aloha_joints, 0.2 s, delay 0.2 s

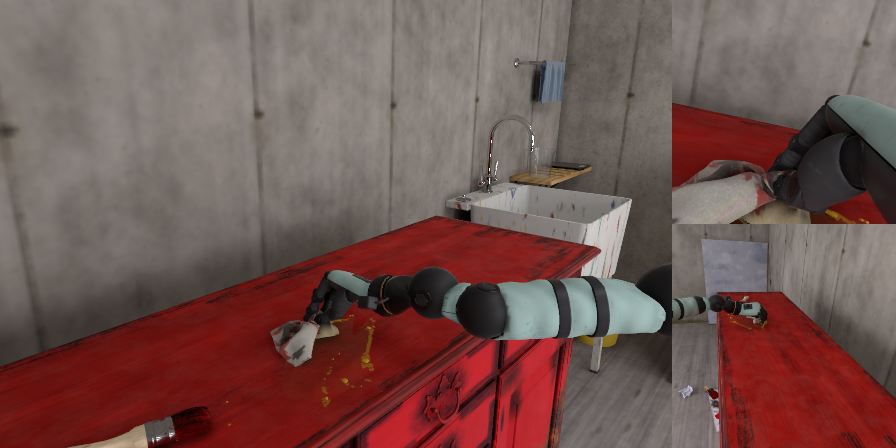R joints -40 34 61 36 -21 22, 664 365 969, 57 30 -76, 82 -27 51, 0, tips 13 40 125, 21 51 126, 5 53 127, -10 42 119, -28 48 109. Torso joints 485. Base. Camera 85 899 1360, 67 -69 -27, -72 -69 -1
[-0.696, 0.588, 1.057, 0.625, -0.372, 0.388, 0.00, 0.013, 0.040, 0.125, 0.021, 0.051, 0.126, 0.005, 0.053, 0.127, -0.010, 0.042, 0.119, -0.028, 0.048, 0.109, 0.485, 0.000, 0.000, 0.000]

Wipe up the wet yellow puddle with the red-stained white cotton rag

[-0.679, 0.564, 1.092, 0.636, -0.391, 0.377, 0.00, 0.021, 0.084, 0.097, 0.019, 0.025, 0.112, 0.005, 0.038, 0.118, -0.010, 0.042, 0.119, -0.029, 0.048, 0.109, 0.484, 0.000, 0.000, 0.000]
